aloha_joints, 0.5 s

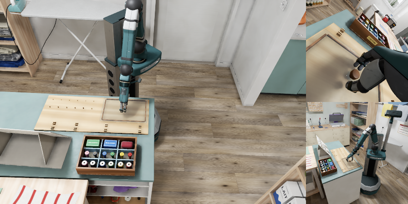R joints 58 11 139 -7 0, 298 -353 41, 0 0 -100, 53 -85 0, 45, tips 15 17 124, 21 77 125, 4 77 125. Torso joints 588. Base. Camera 1022 -997 1133, -42 53 -73, 75 66 6
[1.013, 0.192, 2.423, -0.119, -0.001, 0.46, 0.015, 0.017, 0.124, 0.021, 0.077, 0.125, 0.004, 0.077, 0.125, 0.588, 0.000, 0.000, 0.000]

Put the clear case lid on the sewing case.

[1.012, 0.191, 2.423, -0.118, -0.001, 0.30, 0.015, 0.025, 0.124, 0.021, 0.068, 0.125, 0.004, 0.068, 0.125, 0.588, 0.000, 0.000, 0.001]
